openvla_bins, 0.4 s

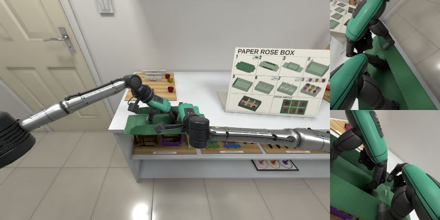R 71 42 524, 0 41 91, 0 -91 41, 33, tips 15 14 108, 15 80 110, 6 44 74, -10 40 66, -22 39 59. L -12 50 538, -1 70 72, -100 0 -1, 84, tips 15 3 124, 24 -96 125, 6 -97 125, -10 -40 66, -22 -39 59. Base. Head 0 27. Camera 1193, 0 -74 -67

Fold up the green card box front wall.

128 128 122 128 128 128 88 128 127 129 128 128 128 128 128 128 128 128 128 128 128 128 128 128 128 128 128 128 221 128 128 128 128 128 128 128 129 128 128 128 128 128 128 128 128 128 128 128 128
